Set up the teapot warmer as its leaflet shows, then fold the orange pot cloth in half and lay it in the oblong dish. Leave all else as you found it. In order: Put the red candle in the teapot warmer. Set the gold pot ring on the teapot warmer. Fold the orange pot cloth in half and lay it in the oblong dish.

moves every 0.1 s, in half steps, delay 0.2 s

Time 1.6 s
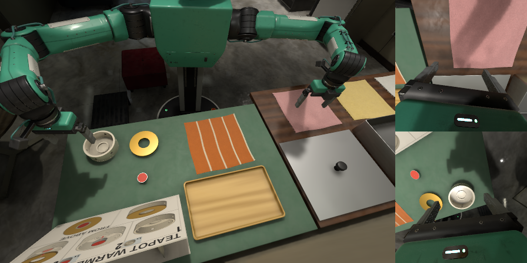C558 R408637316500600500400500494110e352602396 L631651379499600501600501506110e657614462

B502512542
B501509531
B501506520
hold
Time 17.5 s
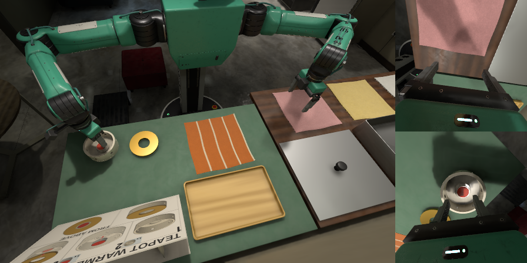C558 R407663334500600500415500553062e351610410 L614651382500600500522500402110e667609457

R610514502e538504422 Le499494502
R608518505e543506423
R608516505e547504423
R606516504e551506424
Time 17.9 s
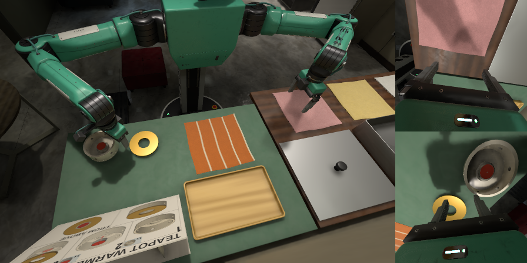C558 R433666334499600501415499553062e359611391 L614651381500600500522500402110e667609458

R600516502
R575510503
R547506502
R521502502
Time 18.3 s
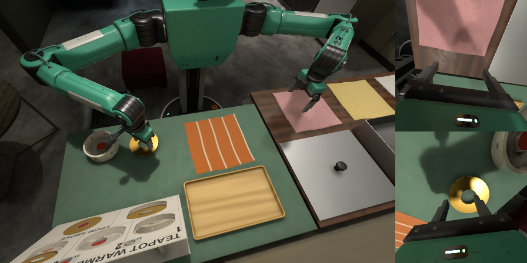C558 R452669335499600501415499553062e368612379 L614651381500600500522500402110e667609458

hold
hold
hold
hold
R499508502
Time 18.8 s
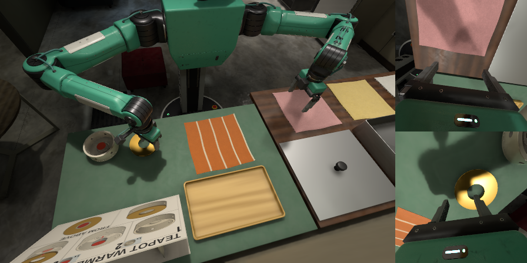C558 R456670335499600500415499553062e372612375 L614651382500600500522500402110e667609458

R496520502498500499500
R494534501
R496540502
R499534502
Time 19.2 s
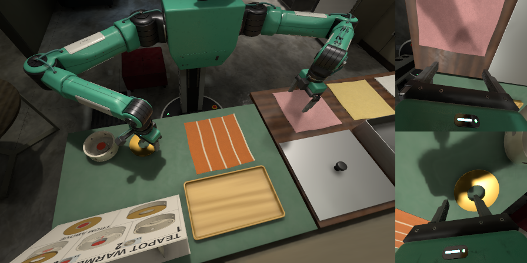C558 R456674335500600500415500553062e372614375 L614651382500600500522500402110e667609458

R499524502
R499512502
hold
hold
